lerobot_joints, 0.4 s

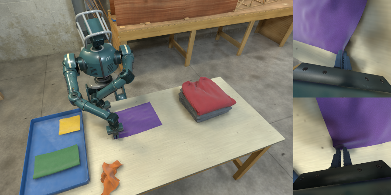R joints 76 2 -90 49 -100 81 -132, 563 -13 826, 0 0 -100, 1 100 0, 9. L joints 96 -12 -123 94 -83 78 101, 326 -21 824, 5 37 -93, 0 -93 -37, 2. Torso joints 386. Base. Camera 1320 -39 1938, -68 23 -70, 32 95 0
{"right_j1.pos": 76.0, "right_j2.pos": 1.9, "right_j3.pos": -89.7, "right_j4.pos": 49.1, "right_j5.pos": -100.5, "right_j6.pos": 81.1, "right_j7.pos": -131.7, "right_grip.pos": 8, "left_j1.pos": 96.4, "left_j2.pos": -11.8, "left_j3.pos": -122.6, "left_j4.pos": 93.7, "left_j5.pos": -83.0, "left_j6.pos": 77.8, "left_j7.pos": 100.8, "left_grip.pos": 2, "t1.pos": 386.0, "forward.pos": 0.0, "left.pos": 0.0, "turn_left.pos": 0.0}

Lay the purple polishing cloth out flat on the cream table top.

{"right_j1.pos": 75.2, "right_j2.pos": 1.1, "right_j3.pos": -90.1, "right_j4.pos": 47.8, "right_j5.pos": -101.0, "right_j6.pos": 79.9, "right_j7.pos": -132.0, "right_grip.pos": 9, "left_j1.pos": 96.4, "left_j2.pos": -11.8, "left_j3.pos": -122.7, "left_j4.pos": 93.7, "left_j5.pos": -83.0, "left_j6.pos": 77.9, "left_j7.pos": 100.7, "left_grip.pos": 0, "t1.pos": 386.0, "forward.pos": 0.0, "left.pos": 0.3, "turn_left.pos": 0.0}
